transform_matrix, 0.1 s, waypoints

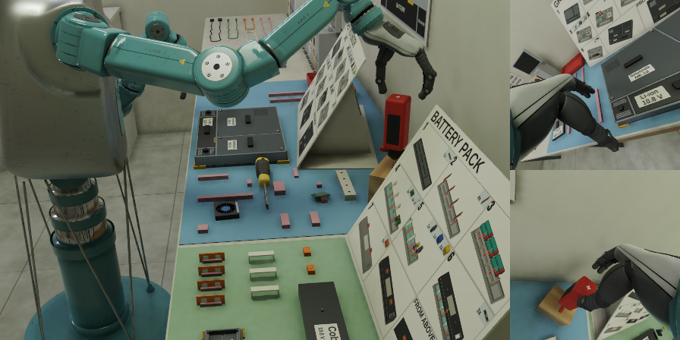R 652 -512 242, 9 -1 -100, 63 -77 6, 66, tips 15 7 124, 21 88 126, 4 88 125. L 398 97 86, 0 0 -100, -100 0 0, 96, tips 15 12 123, 21 -106 124, 4 -106 125. Base. Camera 31 -1435 624, 28 85 -45, 94 -34 -5
right matrix: 0.768 0.633 0.093 0.652 0.636 -0.771 -0.006 -0.512 0.068 0.064 -0.996 0.242; gripper: 0.066; thumb: 0.015 0.007 0.124; index: 0.021 0.088 0.126; middle: 0.004 0.088 0.125
left matrix: 0.000 -1.000 -0.002 0.398 -1.000 0.000 -0.001 0.097 0.001 0.002 -1.000 0.086; gripper: 0.096; thumb: 0.015 0.012 0.123; index: 0.021 -0.106 0.124; middle: 0.004 -0.106 0.125
base: 0.000 0.000 0.000

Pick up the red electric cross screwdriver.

right matrix: 0.768 0.633 0.095 0.650 0.636 -0.772 -0.002 -0.516 0.072 0.062 -0.995 0.219; thumb: 0.015 0.006 0.124; index: 0.021 0.087 0.126
left matrix: 0.000 -1.000 0.000 0.399 -1.000 0.000 0.000 0.097 0.000 0.000 -1.000 0.085
